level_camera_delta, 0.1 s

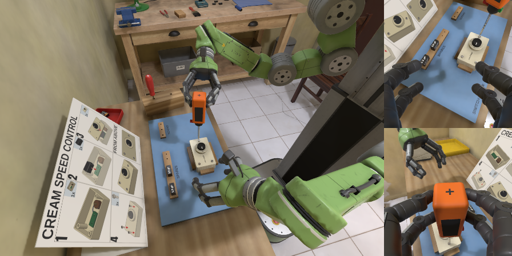R 19 397 442, -12 41 -90, -99 -1 13, 35, tips 18 -23 145, 18 28 147, -18 28 147, -18 -23 145. L 48 465 222, -44 71 55, 78 0 63, 74, tips 18 45 146, 18 -45 146, -18 -45 146, -18 45 146. Base. Camera 655, -1 77 64, 100 2 0

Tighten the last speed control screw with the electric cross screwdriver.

R501509501500500500485t500533483i500448469m500448469r500546472 L500500500500500500501t500500500i500500500m500500500r500500500 B500500500
